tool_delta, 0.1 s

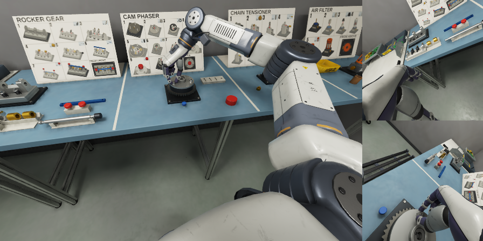R -32 304 530, 2 100 0, -94 2 -35, 0, tips 14 36 124, 16 58 126, 6 44 71, -10 40 63, -21 39 57. L -522 220 17, 0 100 0, 51 0 -86, 96, tips 15 12 123, 21 -106 124, 4 -106 125, -13 -107 122, -28 -104 102. Base. Head -31 46. Camera 385, 0 72 70, 100 0 0

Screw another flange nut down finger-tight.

R500500499499500554499t503512496i502488496m500500497r500500497l501501498 L500500500
